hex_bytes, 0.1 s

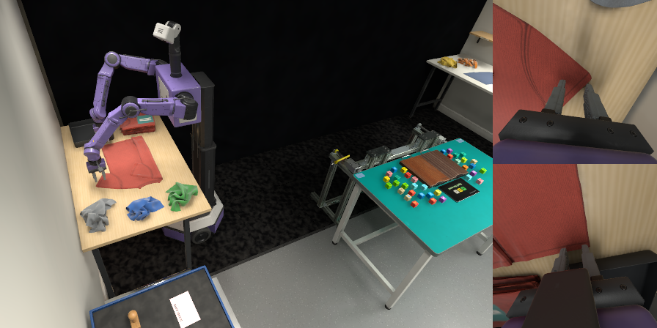R -819 1363 1736, 0 100 0, -89 0 -45, 28. L -740 1375 1391, 0 100 0, -89 0 -45, 36. Base. Camera 2219, 5 65 76, 100 -8 0

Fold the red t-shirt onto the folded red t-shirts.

7FB813852800800800B38818819834800800800B2E800800800
